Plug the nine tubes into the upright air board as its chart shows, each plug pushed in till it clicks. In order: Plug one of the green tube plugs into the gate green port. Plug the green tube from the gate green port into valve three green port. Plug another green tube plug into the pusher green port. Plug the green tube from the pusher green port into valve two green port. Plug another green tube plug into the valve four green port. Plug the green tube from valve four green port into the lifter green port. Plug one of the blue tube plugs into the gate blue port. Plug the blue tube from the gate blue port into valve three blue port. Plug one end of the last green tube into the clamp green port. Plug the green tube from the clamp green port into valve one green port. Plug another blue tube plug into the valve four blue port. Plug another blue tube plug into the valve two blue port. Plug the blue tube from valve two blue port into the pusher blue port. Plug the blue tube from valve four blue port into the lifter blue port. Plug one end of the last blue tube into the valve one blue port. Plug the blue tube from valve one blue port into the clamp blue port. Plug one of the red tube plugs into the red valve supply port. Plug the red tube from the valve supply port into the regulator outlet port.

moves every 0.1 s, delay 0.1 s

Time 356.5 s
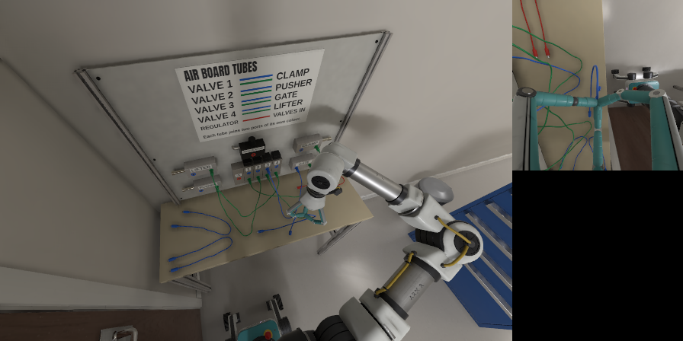C553 R548672322500600500469500405000t500493667i505502668m496503667e625623287 E484553

hold
hold
hold
hold
hold
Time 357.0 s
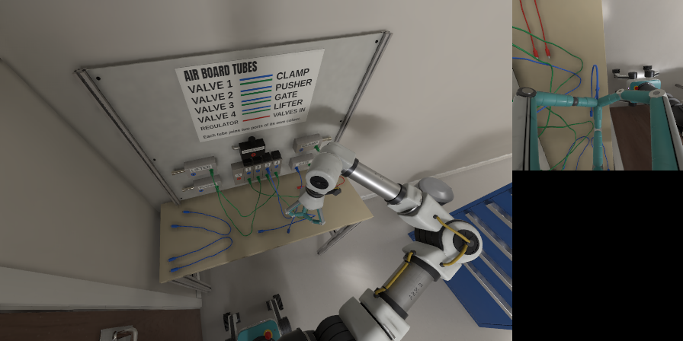C553 R547672322500600500467500406000t500493667i505502668m496503667e625623287 E484553

hold
hold
hold
hold
hold
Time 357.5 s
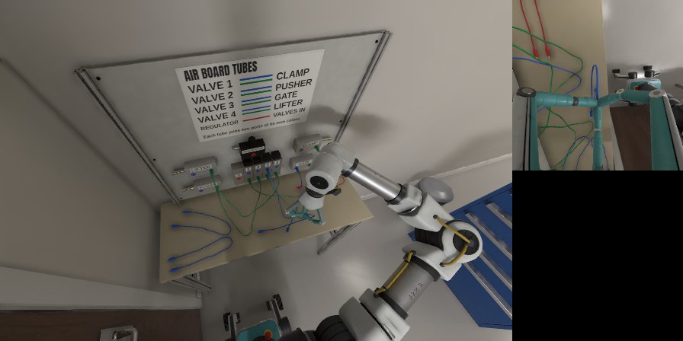C553 R547672322500600500467500406000t500493667i505502668m496503667e625623287 E484553

hold
hold
hold
hold
R496499495
